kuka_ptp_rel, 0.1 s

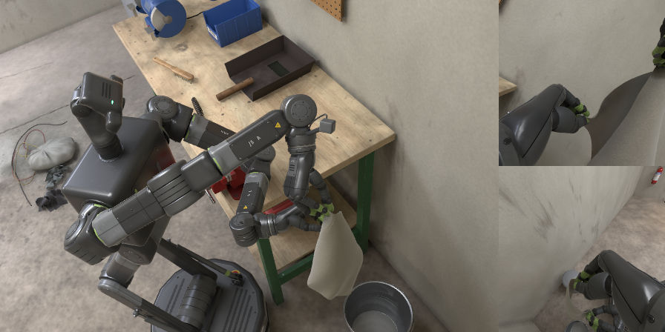R joints 126 -10 -117 35 94 -115 160, 584 -86 1320, 58 -13 -81, -45 -88 -18, 0, tips 17 40 125, 20 50 126, 2 48 126, -12 47 122, -28 49 110. L joints 59 6 -76 95 -38 -101 146, 571 -19 1143, 96 -26 -14, -29 -89 -34, 0, tips 14 -40 125, 22 -52 126, 4 -47 125, -13 -47 121, -28 -49 109. Torso joints 353. Camera 710 -629 2144, -30 58 -76, 95 28 -16

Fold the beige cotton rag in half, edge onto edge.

R: GRIP(0.3)
